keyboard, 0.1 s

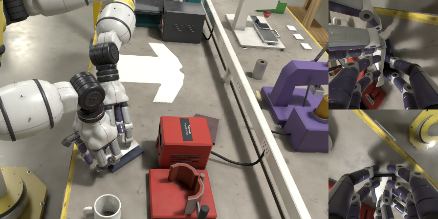R -128 923 785, 9 99 9, -71 0 71, 23, tips 30 -24 235, 29 24 235, -29 24 234, -29 -24 235. L -70 916 870, 23 81 -54, -32 59 74, 8, tips 30 14 235, 29 -19 235, -29 -21 235, -29 13 235. Camera 1842, 8 64 76, 99 -12 0

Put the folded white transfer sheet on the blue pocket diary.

R> x1 L> index 0 -2 0 middle 0 -1 0
